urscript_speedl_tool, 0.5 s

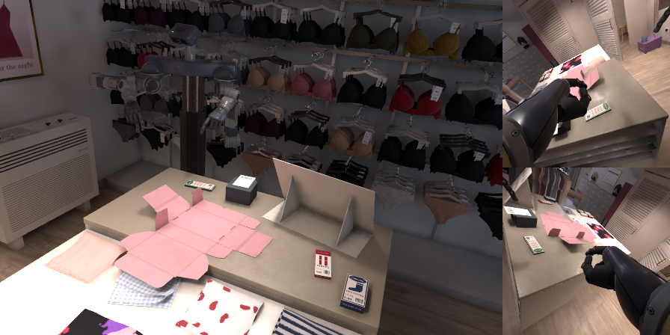R -511 586 1684, 26 95 -18, 26 -24 -93, 0, tips 33 78 95, 29 110 121, 6 40 64, -9 37 59, -22 38 55. L -171 589 1682, -27 95 -17, 28 24 93, 0, tips 33 -78 94, 29 -109 121, 6 -40 64, -10 -37 59, -22 -38 55. Base. Camera 820, 3 41 91, 100 -7 0

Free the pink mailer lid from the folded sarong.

speedl(in_tool([-0.004, -0.002, -0.001, 0.00, 0.00, 0.00]), a=5) # right
rq_move(255) # right
set_thumb([0.000, 0.000, 0.000]) # right
set_index([0.000, 0.000, 0.000]) # right
set_middle([0.000, 0.000, 0.000]) # right
set_ring([0.000, 0.000, 0.000]) # right
set_little([0.000, 0.000, 0.000]) # right
speedl(in_tool([0.004, -0.001, 0.000, 0.00, 0.01, 0.00]), a=5) # left
rq_move(255) # left
set_thumb([0.000, 0.000, 0.000]) # left
set_index([0.000, 0.000, 0.000]) # left
set_middle([0.000, 0.000, 0.000]) # left
set_ring([0.000, 0.000, 0.000]) # left
set_little([0.000, 0.000, 0.000]) # left
set_base([0.037, -0.169, 0.234])
